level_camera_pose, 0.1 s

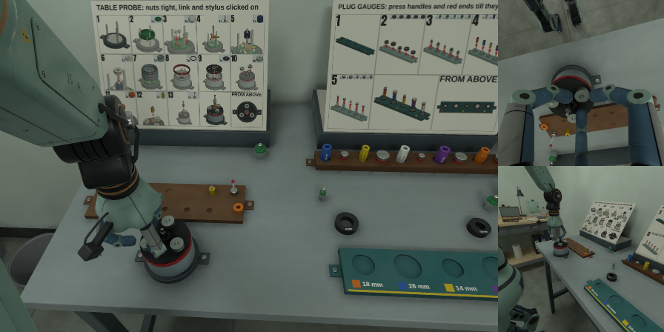R -193 492 298, 0 100 0, -69 0 72, 29, tips 0 -22 132, 20 10 133, -20 12 133. Base. Camera 1467, -2 72 69, 100 2 0
R452623324500600500431500572029t500500500i500500500m500500500 B500500500

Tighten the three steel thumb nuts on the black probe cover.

R455618324500600500421500562029t500499500m500499499
